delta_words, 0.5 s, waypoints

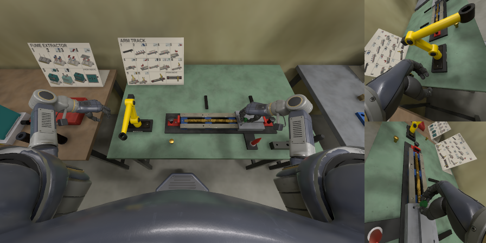R 346 619 339, 3 100 4, -86 0 50, 14, tips 14 31 124, 24 59 125, 6 62 127, -10 39 58, -22 41 51. L -428 612 346, -1 100 0, -86 -1 -50, 32, tips 15 -23 125, 24 -70 125, 6 -70 126, -10 -40 66, -21 -39 59. Base. Head 0 62. Camera 745, 0 88 47, 100 0 0

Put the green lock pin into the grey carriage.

R right 2 down 8 tipaway 1 tipleft 1 close 14t501519494i498491497m500489496r500500500l501499501 L right 1 cw 1 open 1t500500500i500500500m500500500r500500500l500500500 B500500500 E503496
